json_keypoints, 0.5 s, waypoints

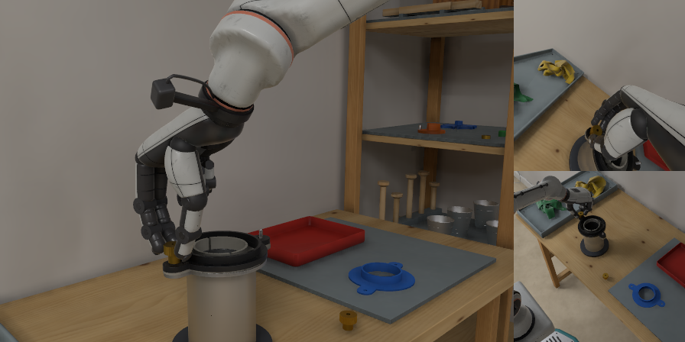R 594 231 188, 3 0 -100, 100 5 3, 17, tips 23 45 176, 34 83 178, 8 84 177, -14 60 80, -31 59 72. Base. Camera 27 574 404, 74 -64 -18, -65 -76 0
{"arm": {"points": [590.3, 231.2, 307.9, 575.1, 229.6, 187.4, 612.5, 231.6, 188.5], "thumb": [22.6, 44.9, 175.8], "index": [33.6, 83.3, 177.7], "middle": [8.3, 84.1, 177.2], "ring": [-14.4, 59.9, 79.8], "little": [-30.9, 59.2, 72.4]}, "base": [0.0, 0.0, 0.000]}

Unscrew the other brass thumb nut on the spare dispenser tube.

{"arm": {"points": [590.0, 227.4, 309.1, 583.1, 224.8, 188.8, 604.1, 234.2, 189.6], "thumb": [22.8, 65.8, 169.1], "index": [31.7, 72.9, 174.3], "middle": [8.8, 75.0, 173.2], "ring": [-14.8, 60.6, 79.4], "little": [-30.3, 59.1, 72.4]}, "base": [0.7, -0.7, 0.000]}
